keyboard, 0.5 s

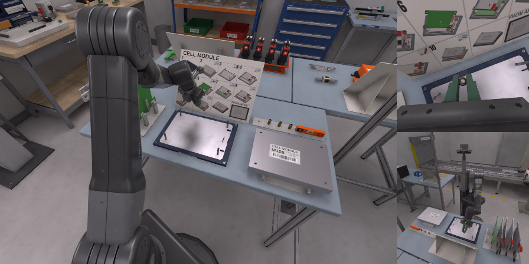R -7 561 704, 25 90 34, 81 0 -59, 13. Base. Head -50 48. Camera 667, 0 74 67, 100 0 0

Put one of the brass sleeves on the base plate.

> a78 f17 w12 q1 x13
